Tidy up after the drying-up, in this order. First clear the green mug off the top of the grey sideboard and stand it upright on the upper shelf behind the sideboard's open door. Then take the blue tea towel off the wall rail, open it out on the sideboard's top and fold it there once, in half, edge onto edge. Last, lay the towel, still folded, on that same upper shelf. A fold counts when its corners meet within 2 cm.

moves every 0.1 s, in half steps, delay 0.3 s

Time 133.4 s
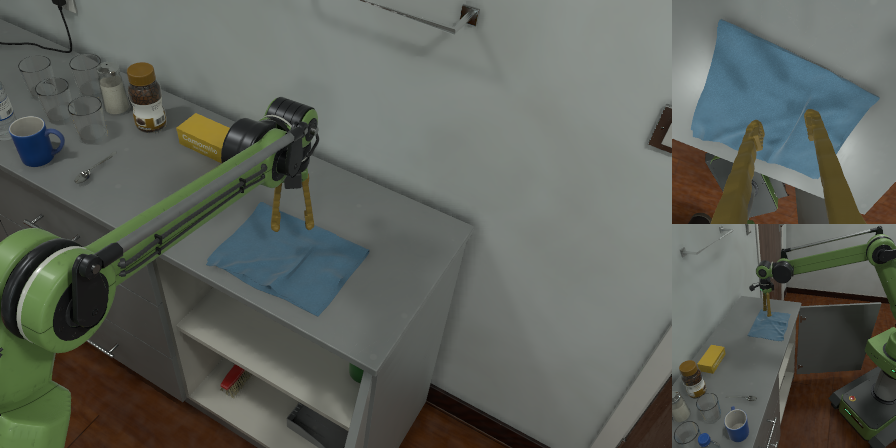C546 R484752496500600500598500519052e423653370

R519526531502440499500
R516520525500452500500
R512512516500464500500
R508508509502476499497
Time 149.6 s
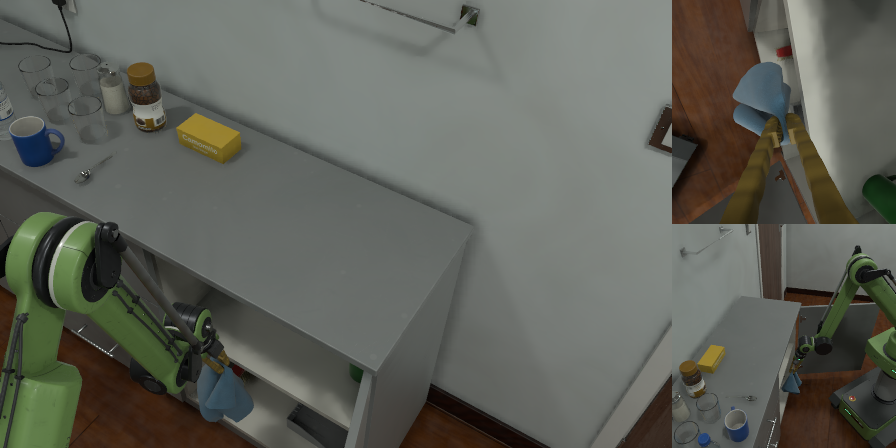C546 R442846470515596524550472582003e417669395

R530526545507500496500
R528520541505500497500
R523514537503500498500
R522508536
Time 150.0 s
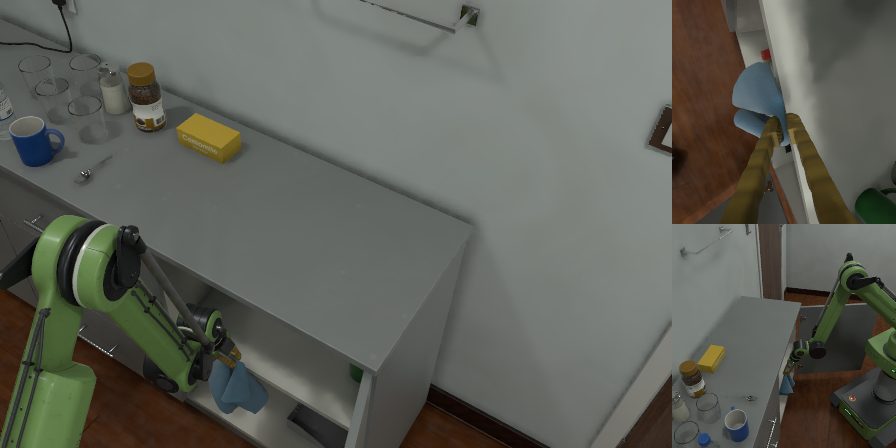C546 R448853479518594529549467580003e420678402

R523506537503500498500
R523504533
R517504527
R510502515502500499500
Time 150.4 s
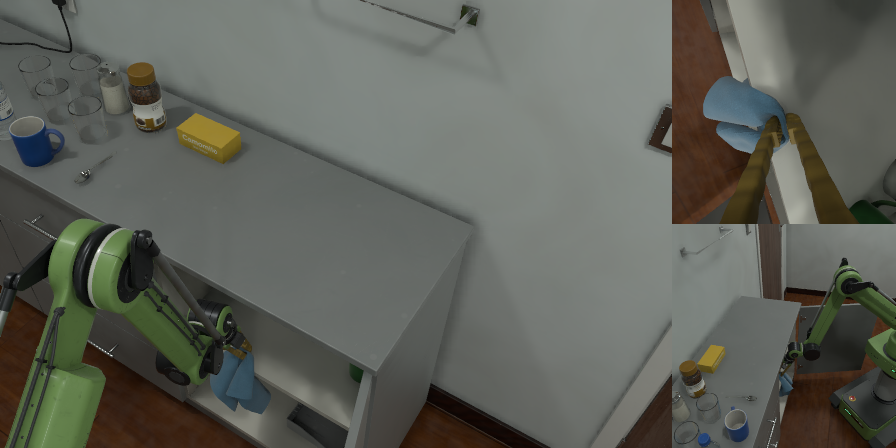C546 R453857488519593531549464579003e423683405

hold
R502496499
hold
hold
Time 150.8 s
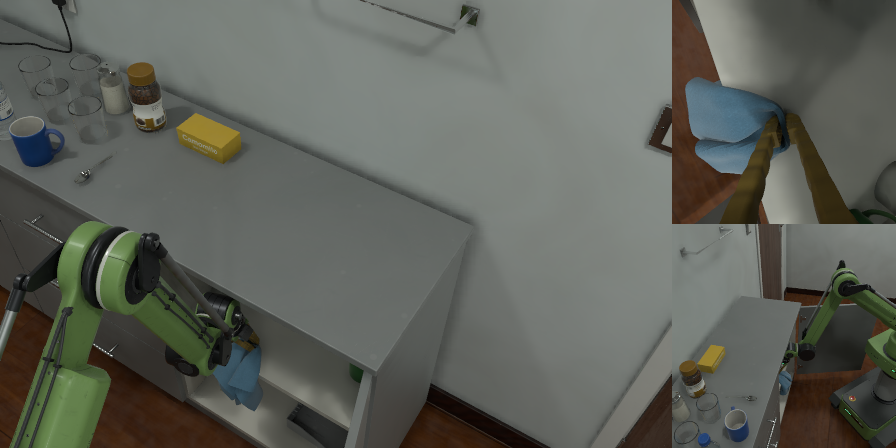C546 R457859494520593531549463579003e424686407

hold
hold
hold
hold
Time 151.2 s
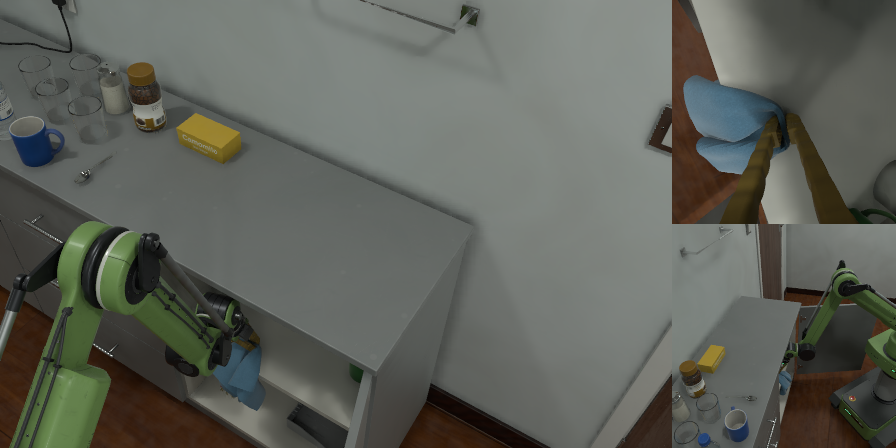C546 R457858494520593532549462579003e424686407

hold
hold
hold
hold
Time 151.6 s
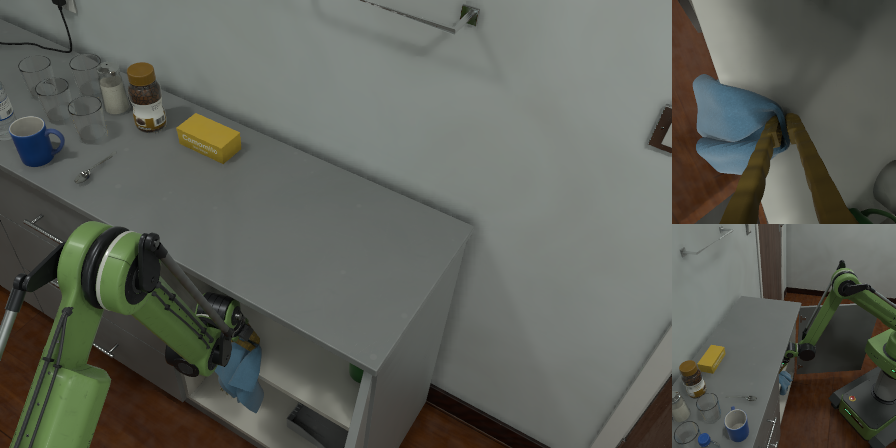C546 R457858494520593532549462579003e424686407

hold
hold
hold
hold
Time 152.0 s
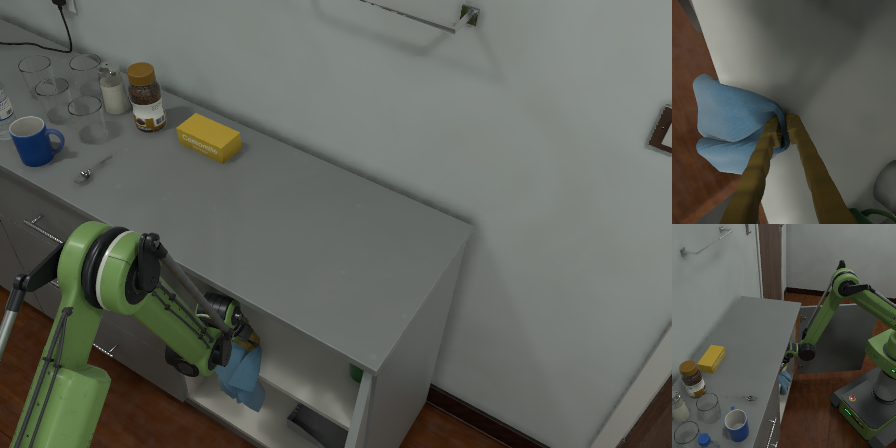C546 R457858494520593532549462579003e424686407

hold
hold
hold
hold
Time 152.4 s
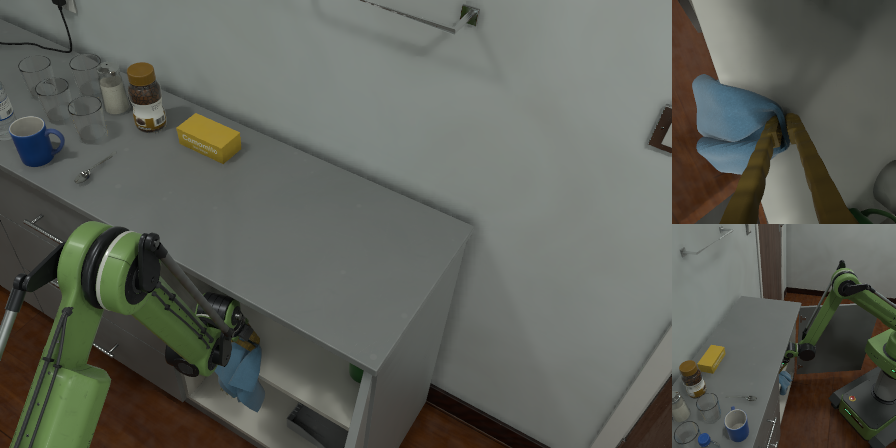C546 R457858494520593532549462579003e424686407

R507500512503500498500
R517500527507500496500
R527500540510500494500
R531498546512500493500
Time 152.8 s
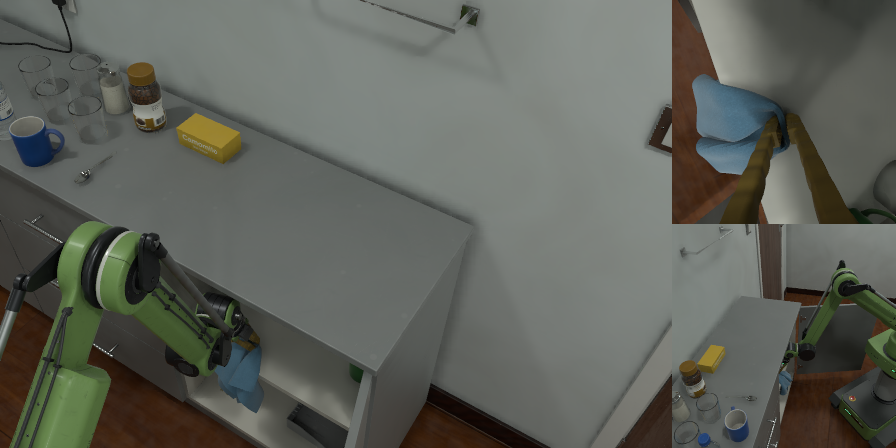C546 R457858494520593532549462579003e424686407

R534498552515500490500
R533498553517500489500
R533496553521500489500
R533496553521500489500
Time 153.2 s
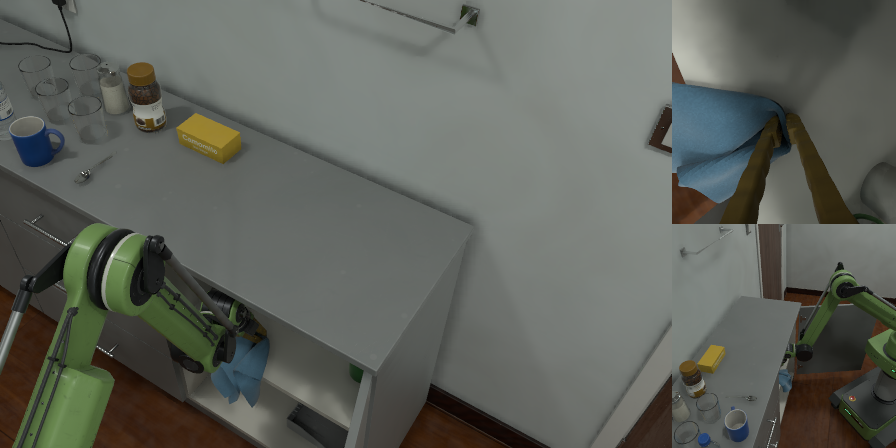C546 R461859501523590537547456576003e425689409

R534496552520500487500
R533496550520500487500
R532496551520500487500
R531496549519500488500
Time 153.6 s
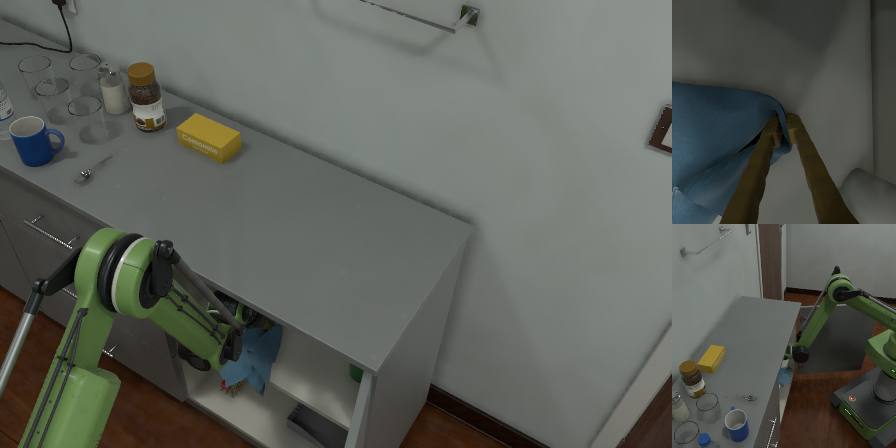C546 R468859513530582549543443570003e427695412

R526496542515500490500
R521496530510500494500
R510496515507500496500
R503498505
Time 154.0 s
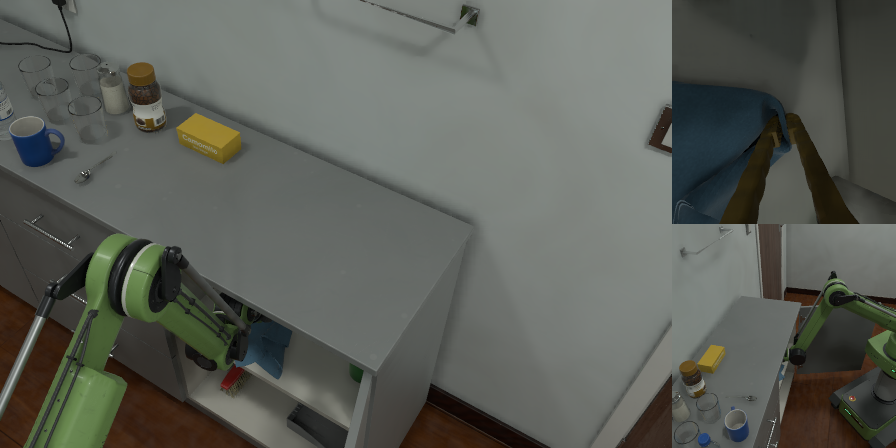C546 R475858524536572559538431561003e429701415

hold
hold
hold
hold
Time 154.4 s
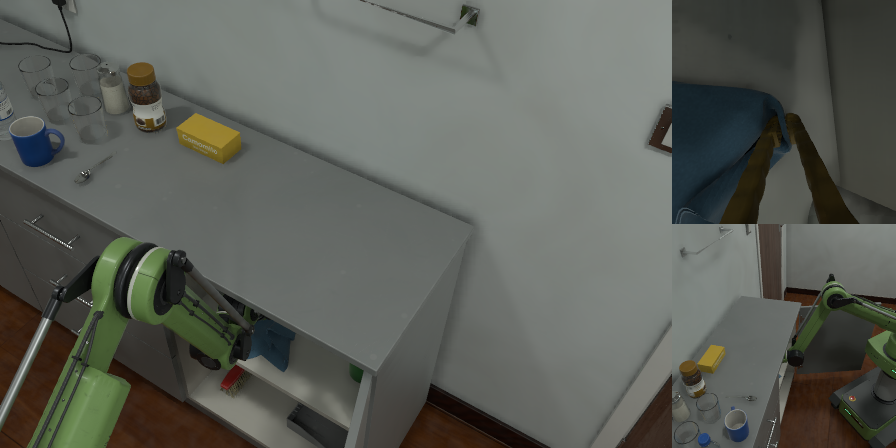C546 R478858528539568562536427558003e429704416

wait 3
R504492502502500499510
R506488506505500497523
R506486506507500496500
R504486507507500496531
R502482503505500497500
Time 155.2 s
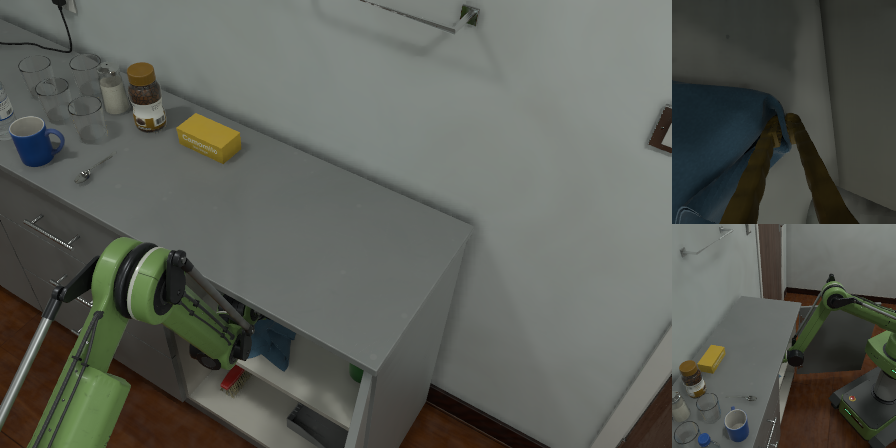C546 R478857528539567563535426557003e429704416

R500480500505500497500
R495470492507500496500
R490462485510500496500
R488458477512504500500
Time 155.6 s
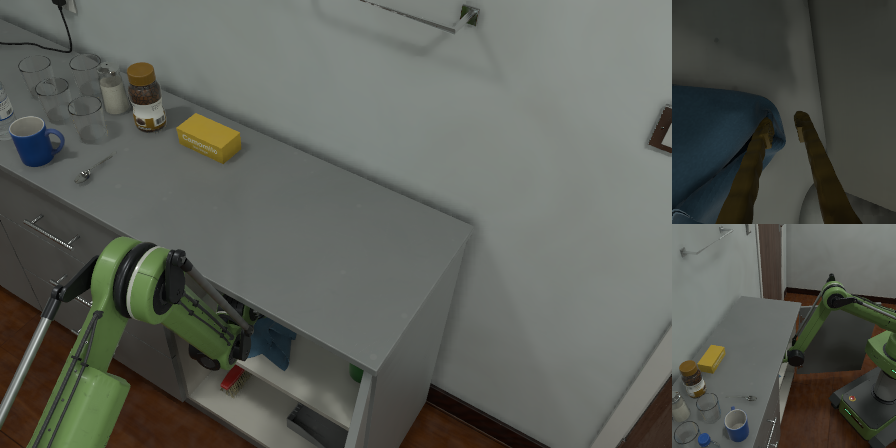C546 R479854530541564566533423554031e429704416

R487462475513510506500
R487474475514518515500
R488484477517526527500
R486488473520534539500
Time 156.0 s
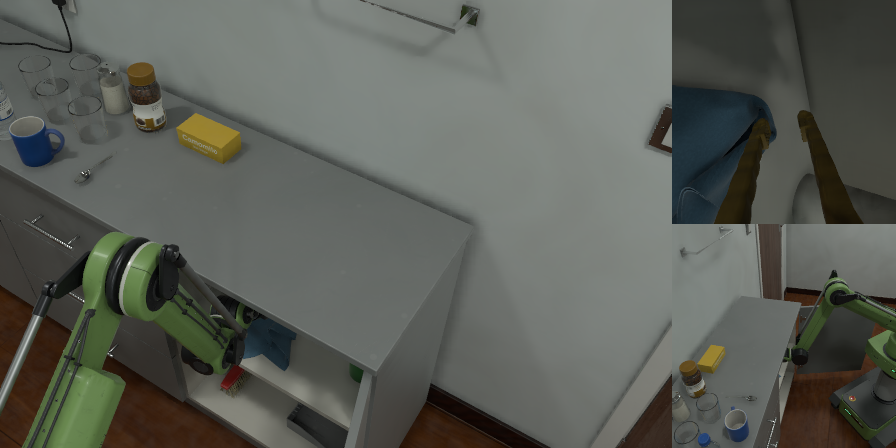C546 R477847526543558569534419548035e428699414

R483488468524542546503
R481486465527546551500
R479486466529548555500
R478486464529550558500
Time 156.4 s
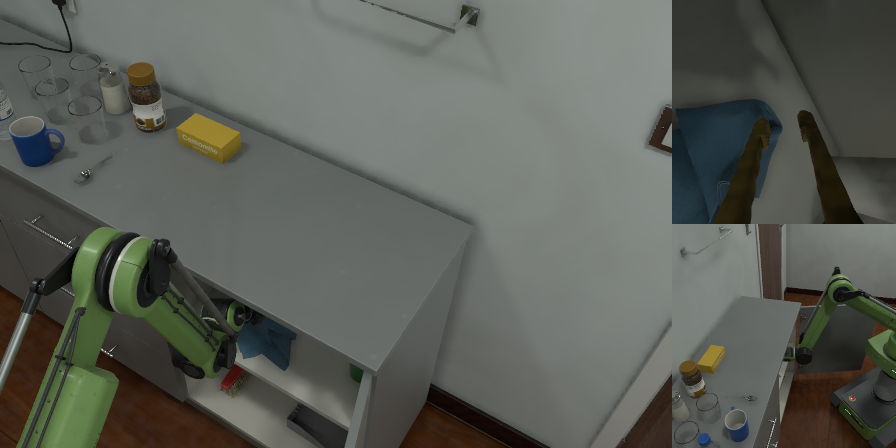C546 R473844521544559568560425528035e426694412

R478486464529550558500
R479486466527548554500
R480488468526544550500
R483488473522538543500
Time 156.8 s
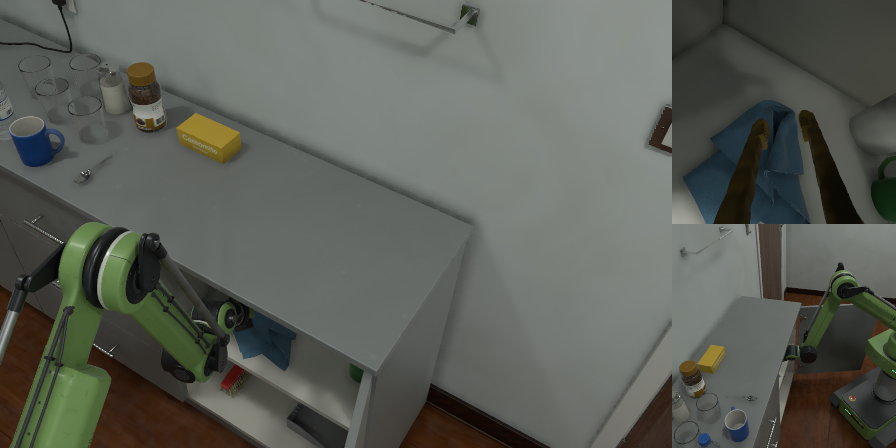C546 R469841514543563565587453488038e423688409

R488490477517530534500
R492492484513522525500
R495496489508514516500
R497496495504506507500
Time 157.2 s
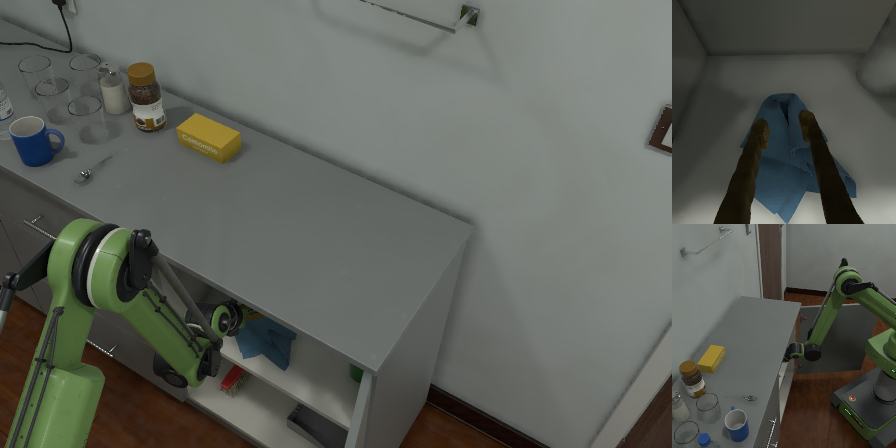C546 R465839508540566563589489456038e422683406

R499496498501502502500
hold
hold
R507514503493500504497
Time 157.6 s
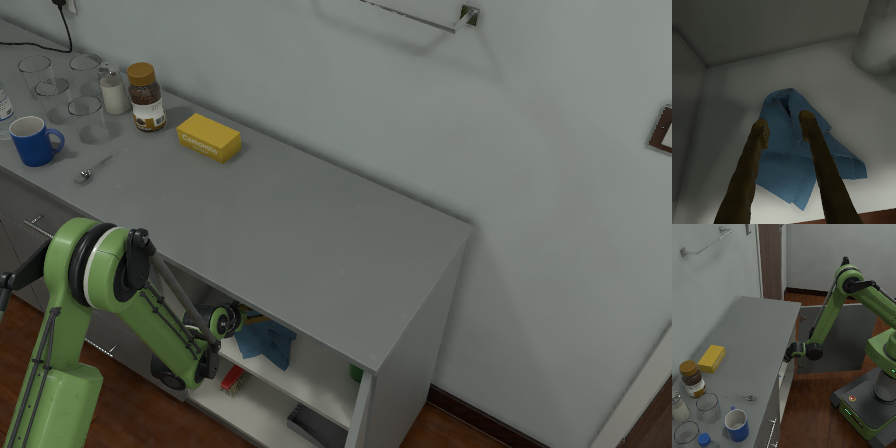C546 R464838506539567563585500448038e421681404

R514530508485500510490
R521544511481500514500
R521548511479500515500
R517546508481500512500
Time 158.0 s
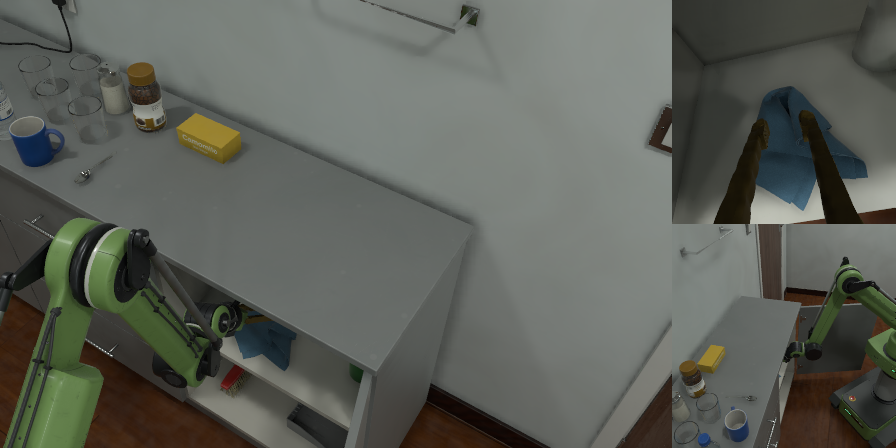C546 R465840506538570561585500447038e422682404

R510538505
R505534504497500502500
R504532502
R502530503
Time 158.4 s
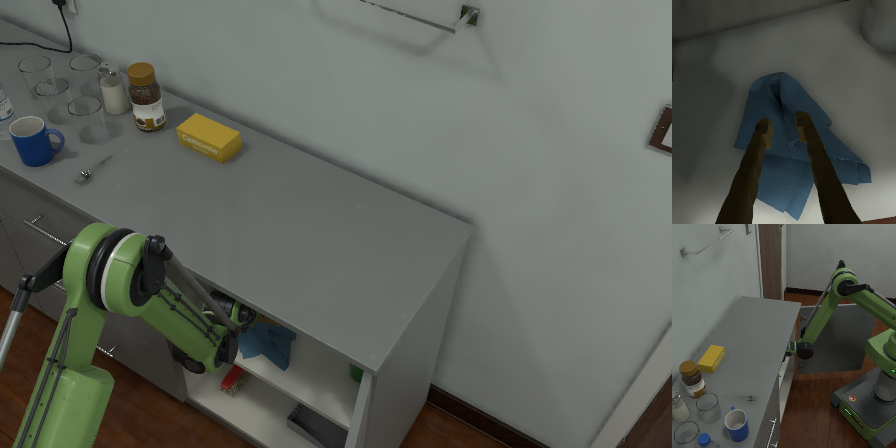C546 R468850509531580551585500447028e426687407

R502526503
R501516502
hold
hold
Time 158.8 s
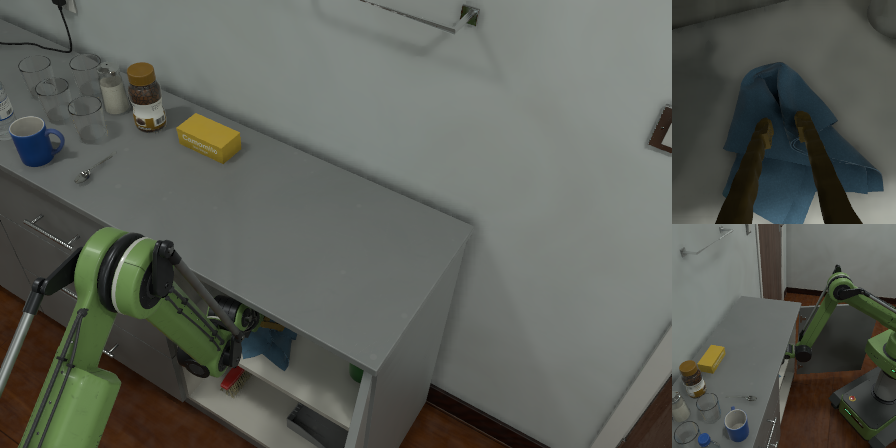C546 R469857509531581550585500447028e427693410

hold
R502502499
hold
R500502500
R500502500
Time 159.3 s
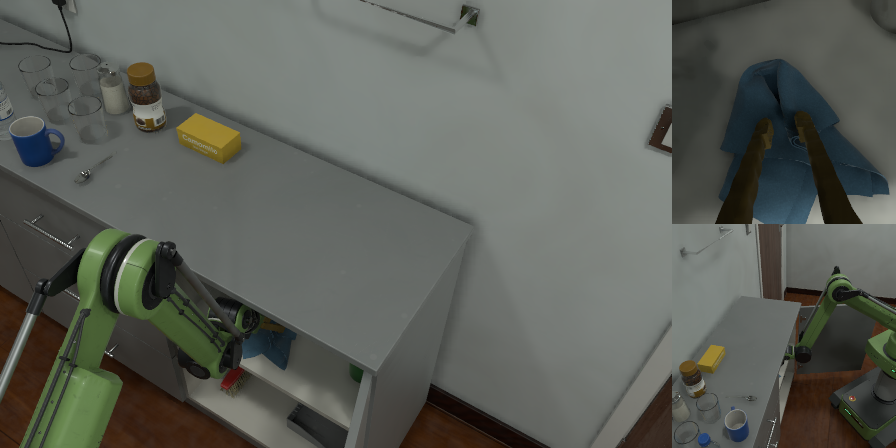C546 R469859510531581550585500447028e428695411

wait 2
R500502500500498500511
R500502500500498500522
R503502501500498500500
R504502502500496500528
R502504503502496499500
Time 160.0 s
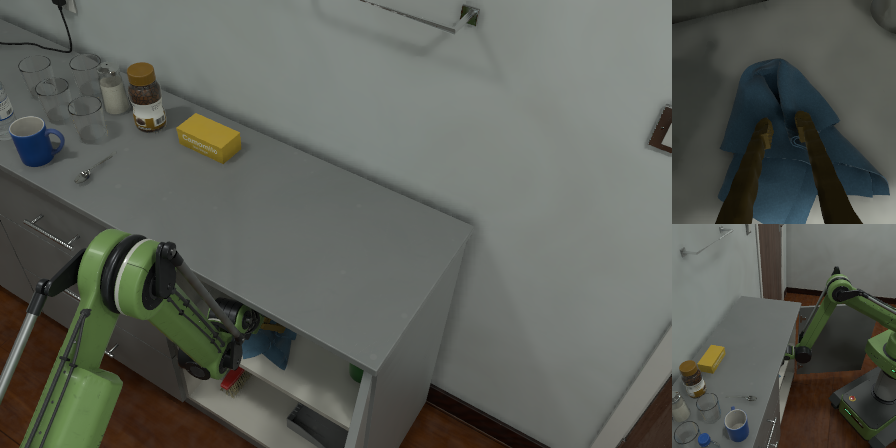C546 R469859509531581550585500448030e428695412

R501502502502496499523
R501502502502496499500
R504502502500496500517
R502502503501496502500
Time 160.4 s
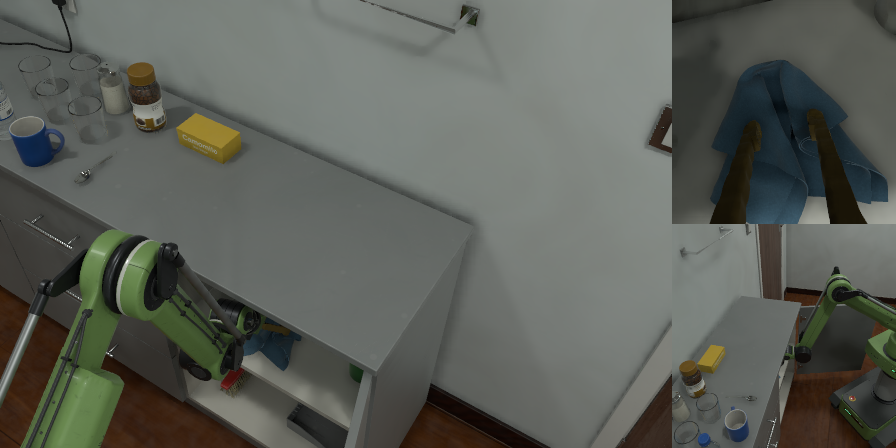C546 R469859510530580552586500450063e428695412

R502504503503496501519
R503502501502494499500
R503502501
R503502501502496499500
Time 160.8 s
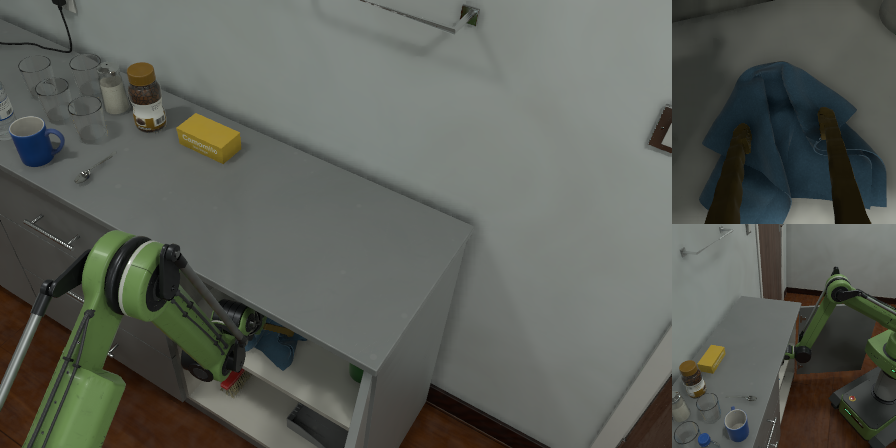C546 R470860511528580553588500452086e429696412

hold
hold
hold
R501484497
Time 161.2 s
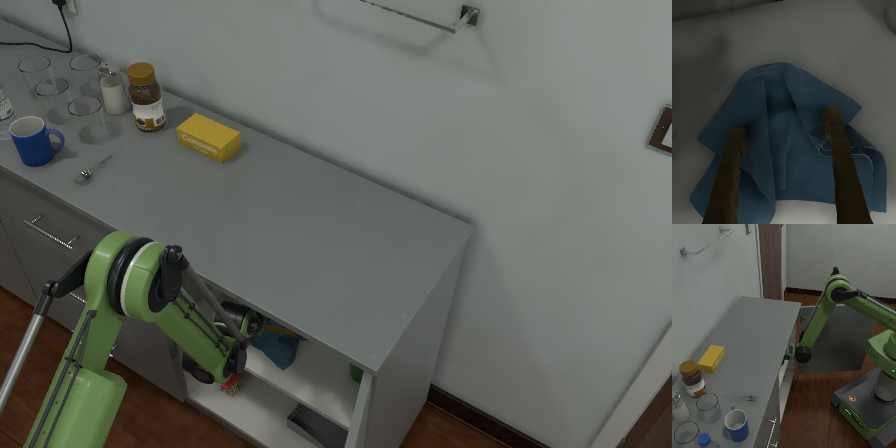C546 R470860511528579555589500455095e430696412

R500468496500500500492
R495456492
R492454486503502498481
R487454480507504496500
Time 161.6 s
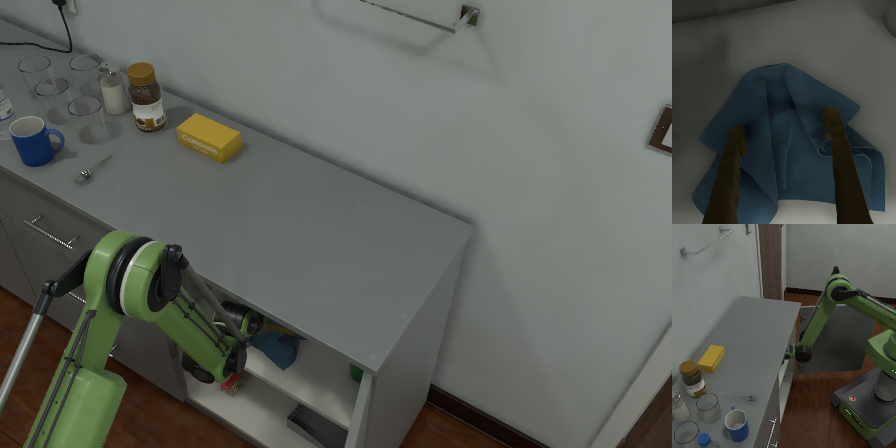C546 R470858511528579555589500455095e430695411

R482458476508504495479
R481458477508506495500
R480458475510506496479
R481460474510506496500
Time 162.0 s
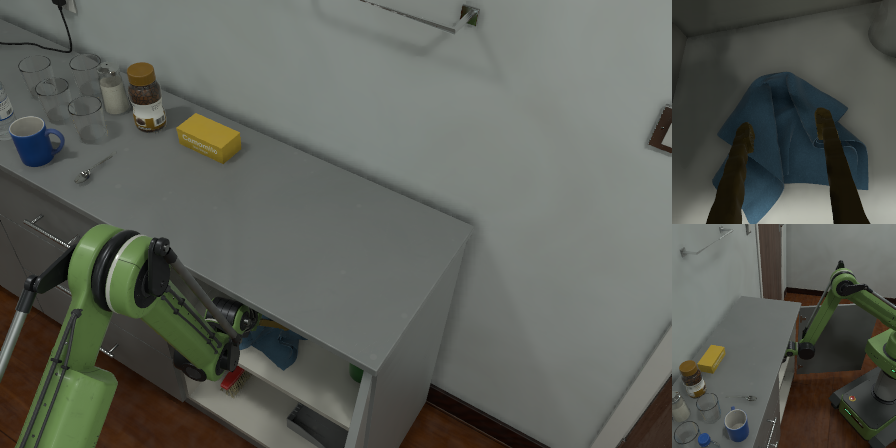C546 R467849507530577556588500453074e427688407

R481462474508506495483
R484464477507506496500
R486468481505504497500
R493480488503502498500
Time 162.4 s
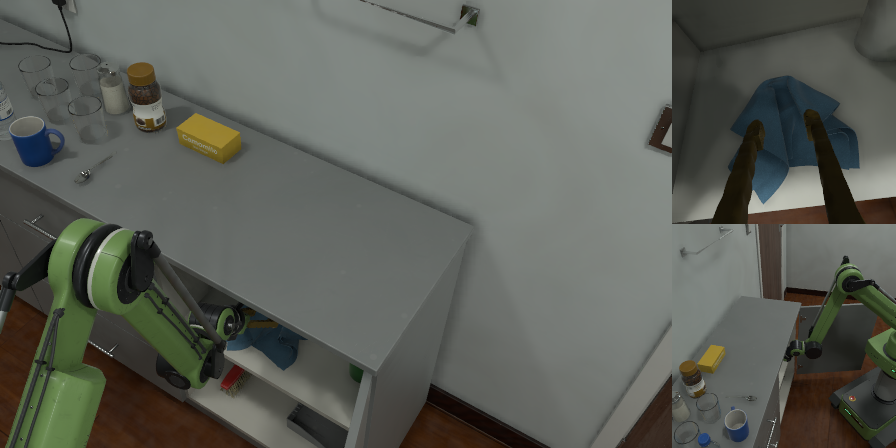C546 R463841502535572560586500450048e423681403

R497492495
hold
hold
R509516499495500503492
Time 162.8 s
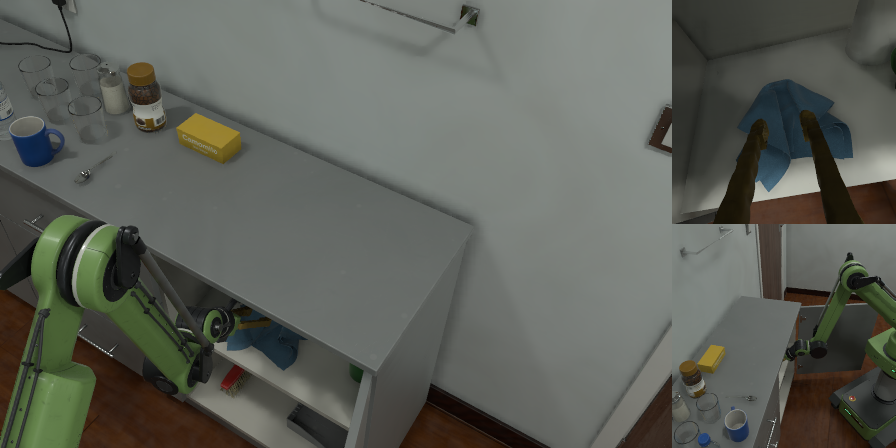C546 R461836499538570561585500447040e420676401

R520536497488500507479
R526552496483500511500
R527558495481500512476
R526558496483500511500
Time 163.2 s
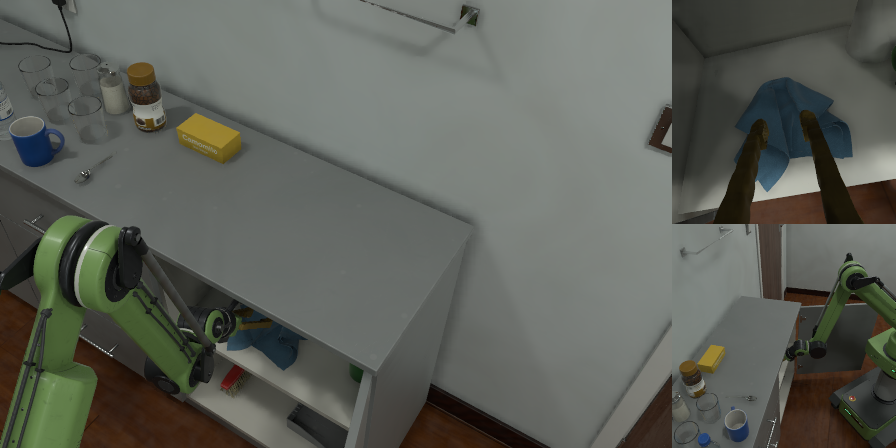C546 R462838499537572559585500447039e420677401

R521550496486500508500
R511542498492500505500
R506536499
R501532497498500501500
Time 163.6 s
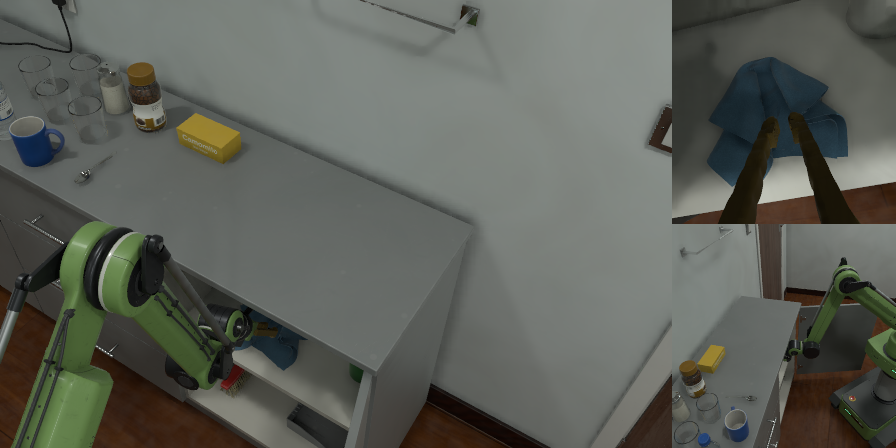C546 R467851498531581550585500447012e426684405

R501528497
R500518500
hold
hold
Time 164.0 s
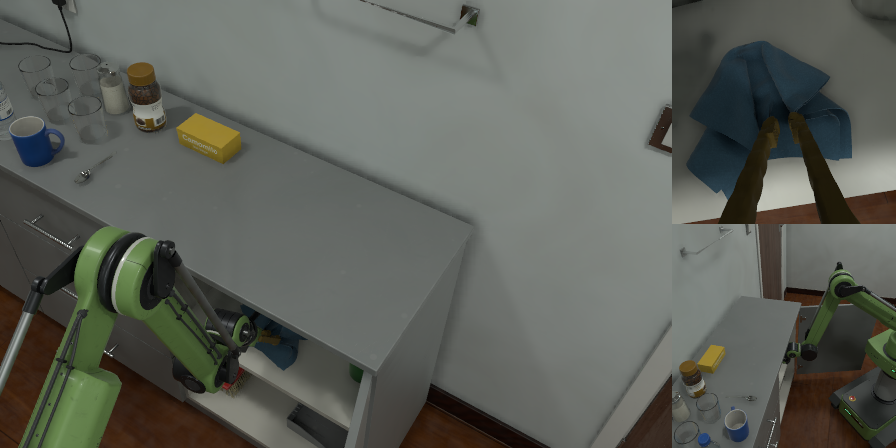C546 R468859498530583548585500448012e429690408

hold
R496502490496500505500
R493502481491500508500
R488502470486500508500
R484502463483500511500
